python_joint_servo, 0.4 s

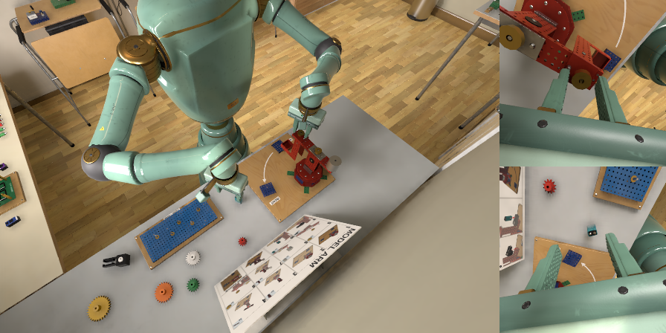R joints 76 56 -72 109 121 -118 -20, 444 -282 233, 0 0 -100, -94 -34 0, 59. L joints 70 19 -66 98 122 -138 -134, 444 65 221, -2 0 -100, -98 -21 2, 35. Torso joints 390. Base. Camera 703 -434 913, -36 34 -87, 70 71 -1
right.servo_j([1.332, 0.979, -1.254, 1.899, 2.111, -2.058, -0.341])
right.gripper.move(0.059)
left.servo_j([1.227, 0.332, -1.159, 1.711, 2.122, -2.401, -2.347])
left.gripper.move(0.035)
torso.move(0.390)
base.move(0.000, 0.000, 0.000)

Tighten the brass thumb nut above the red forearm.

right.servo_j([1.334, 0.980, -1.254, 1.900, 2.112, -2.059, -0.340])
left.servo_j([1.338, 0.367, -1.300, 1.708, 2.093, -2.208, -1.618])
